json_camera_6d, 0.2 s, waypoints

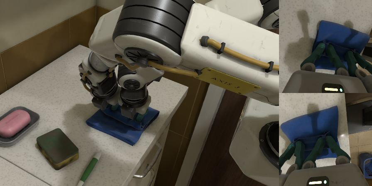R -10 62 813, 3 56 83, 90 35 -27, 3. L -80 31 837, 9 44 89, 90 35 -26, 4. Camera 1456, 13 -78 -61
{"right": {"position": [-0.010, 0.062, 0.813], "rotation": [0.442, -0.751, 0.490, 0.896, 0.353, -0.268], "gripper": 0.003}, "left": {"position": [-0.080, 0.031, 0.837], "rotation": [0.432, -0.823, 0.369, 0.898, 0.352, -0.264], "gripper": 0.004}}

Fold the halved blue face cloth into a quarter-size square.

{"right": {"position": [-0.009, 0.062, 0.812], "rotation": [0.436, -0.755, 0.490, 0.900, 0.346, -0.267], "gripper": 0.040}, "left": {"position": [-0.081, 0.030, 0.836], "rotation": [0.431, -0.824, 0.368, 0.898, 0.352, -0.264], "gripper": 0.040}}
